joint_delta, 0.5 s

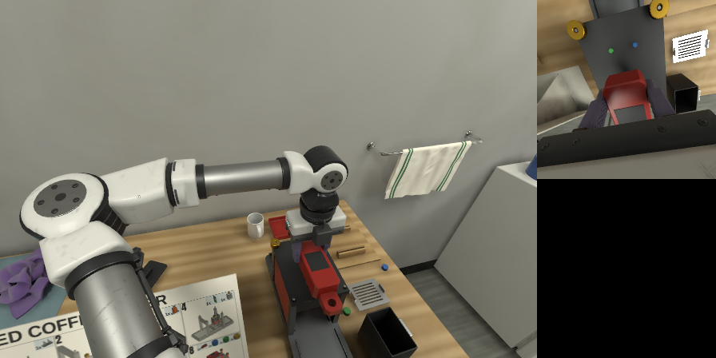R joints -35 107 80 124 71 88 89, 573 -192 237, 1 0 -100, 2 -100 0, 54. Torso joints 670. Base. Camera 256 -21 679, 80 -19 -57, -23 -97 0

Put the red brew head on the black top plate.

R508495511504509491492490
